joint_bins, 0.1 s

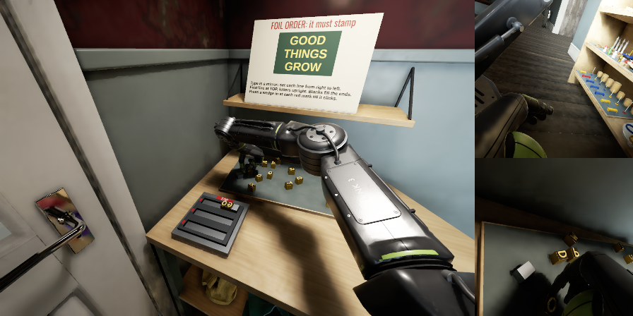R joints 103 27 -116 54 76 -93 108, 628 -349 887, 0 0 -100, 11 -99 0, 19, tips 15 24 125, 16 71 125, 6 44 74, -10 40 66, -22 39 59. L joints 20 0 128 34 62 67 35, -62 380 401, -65 51 -56, 66 75 -7, 96, tips 15 12 123, 21 -106 124, 4 -106 125, -13 -107 122, -28 -104 102. Torso joints 305. Base. Head -26 31. Camera 102 -40 1298, 77 -38 -51, -44 -90 0

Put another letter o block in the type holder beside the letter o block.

128 128 128 128 128 128 128 37 128 133 128 127 125 128 128 128 128 128 128 128 128 128 128 128 128 128 128 128 128 128 255 128 128 128 128 128 128 128 128 128 128 128 128 128 128 128 128 128 128 128 128 128
